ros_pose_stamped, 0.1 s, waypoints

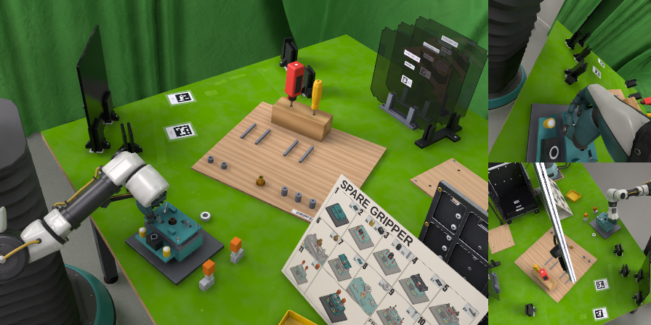R 393 -282 94, 8 -3 -100, 15 99 -2, 0, tips 18 36 106, 19 55 108, 6 44 67, -10 42 59, -22 40 54. Base. Camera 187 -1209 1088, 34 67 -66, 90 -43 3
pose: {position: {x: 0.3926, y: -0.2820, z: 0.0937}, orientation: {x: 0.073, y: 0.996, z: -0.013, w: 0.040}}
gripper: {position: 0.0000}
thumb: {thumb_x: 0.0175, thumb_y: 0.0357, thumb_z: 0.1059}
index: {index_x: 0.0186, index_y: 0.0553, index_z: 0.1082}
middle: {middle_x: 0.0063, middle_y: 0.0439, middle_z: 0.0667}
ring: {ring_x: -0.0096, ring_y: 0.0415, ring_z: 0.0594}
little: {little_x: -0.0215, little_y: 0.0402, little_z: 0.0539}
base: {forward: 0.0000, left: 0.0000, turn_left: 0.000}

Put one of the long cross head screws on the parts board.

pose: {position: {x: 0.3919, y: -0.2818, z: 0.0951}, orientation: {x: 0.075, y: 0.996, z: -0.013, w: 0.039}}
thumb: {thumb_x: 0.0171, thumb_y: 0.0369, thumb_z: 0.1056}
index: {index_x: 0.0195, index_y: 0.0517, index_z: 0.1062}
middle: {middle_x: 0.0063, middle_y: 0.0441, middle_z: 0.0670}
ring: {ring_x: -0.0096, ring_y: 0.0415, ring_z: 0.0604}
little: {little_x: -0.0213, little_y: 0.0402, little_z: 0.0541}
base: {forward: 0.0001, left: -0.0005, turn_left: 0.000}
